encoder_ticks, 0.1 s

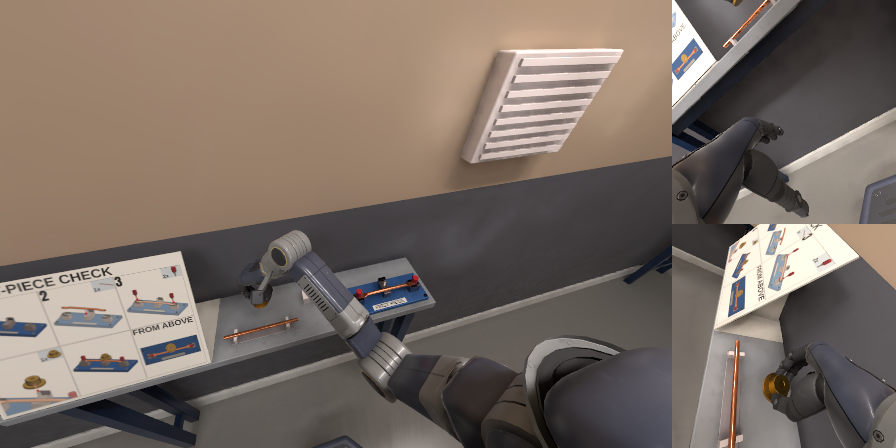R joints -19 38 -14 81 24 -83 -22, 500 92 976, 1 0 -100, 52 85 1, 22, tips 15 28 124, 24 65 125, 6 64 125, -10 40 59, -21 39 53. L joints 1 -53 -6 86 25 19 -23, 169 173 697, 23 0 -97, -97 -8 -23, 96, tips 15 12 123, 21 -106 124, 4 -106 125, -13 -107 122, -28 -104 102. Torso joints 655. Base. Head -15 40. Camera 114 -21 1526, 74 -20 -64, -26 -97 0
1837,2476,1889,2973,2321,1103,1801,22,15,28,124,24,65,125,6,64,125,-10,40,59,-21,39,53,2060,1444,1977,3028,2334,2267,1792,96,15,12,123,21,-106,124,4,-106,125,-13,-107,122,-28,-104,102,655,0,0,2048,1876,2504

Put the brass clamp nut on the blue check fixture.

1914,2452,1908,3033,2388,1021,1690,7,16,46,119,23,56,123,6,55,122,-10,41,57,-21,40,52,2061,1445,1977,3028,2333,2267,1791,96,15,12,123,21,-106,124,4,-106,125,-13,-107,122,-28,-104,102,655,0,0,2048,1876,2504
